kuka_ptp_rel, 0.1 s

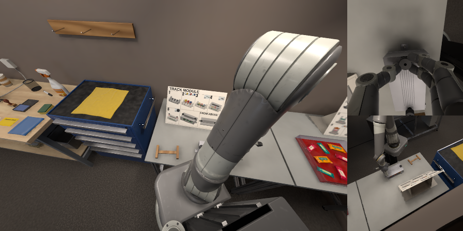R joints 45 10 -28 142 1 34 126, 160 -307 83, 0 1 -100, -81 59 1, 16, tips 0 -21 175, 30 13 175, 0 18 177, -30 99 175. Torso joints 774. Base. Camera 13 131 788, 59 -21 -78, -34 -94 0

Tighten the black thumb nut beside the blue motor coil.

PTP_REL {A1 -1.78, A2 0.33, A3 -1.72, A4 -0.07, A5 0.82, A6 -0.17, A7 8.11}
GRIP(0.6)
